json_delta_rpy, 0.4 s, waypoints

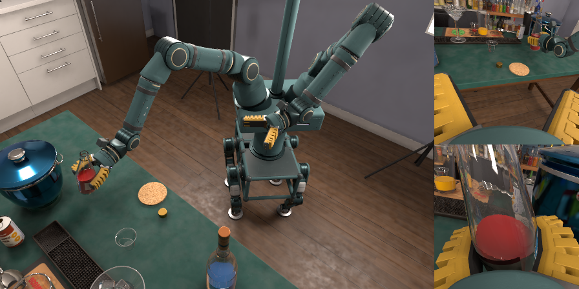R 535 -755 104, 77 -62 -13, -57 -77 29, 54. L 471 -202 210, 40 -90 -17, -91 -41 0, 87. Camera 1189 -386 869, -71 7 -70, 7 100 2

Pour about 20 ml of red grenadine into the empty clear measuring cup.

{"right": {"position": {"x": 64.8, "y": 16.6, "z": -2.3}, "rotation": {"roll": -14.0, "pitch": 9.1, "yaw": 4.5}, "grip": 0.51}, "left": {"position": {"x": -0.5, "y": 0.4, "z": 0.4}}}
